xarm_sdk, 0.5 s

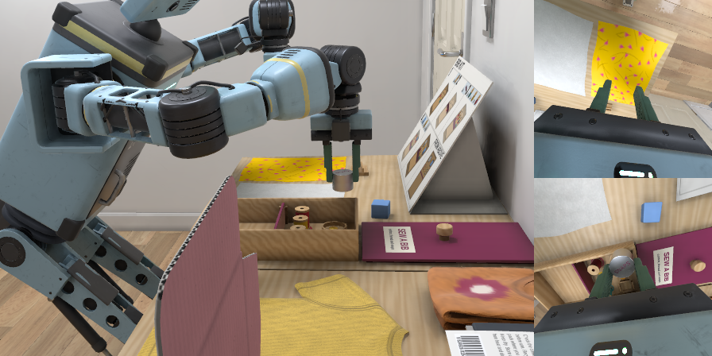R 576 -256 108, 1 1 -100, 100 -3 1, 38. L 420 148 182, 0 0 -100, 0 100 0, 40. Base. Camera 574 -1426 467, -12 95 -29, 99 11 -5
right.set_servo_cartesian([576.4, -255.5, 108.0, 179.6, -0.3, 88.4])
right.set_gripper_position(293)
left.set_servo_cartesian([419.6, 148.2, 181.9, -180.0, 0.1, 180.0])
left.set_gripper_position(310)
base.move(0.0, 0.0, 0.0)

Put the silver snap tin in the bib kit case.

right.set_servo_cartesian([555.7, -283.0, 68.2, 180.0, -0.3, 88.4])
right.set_gripper_position(0)
left.set_servo_cartesian([419.6, 148.3, 182.1, -180.0, 0.1, 180.0])
base.move(0.0, 0.1, 0.0)
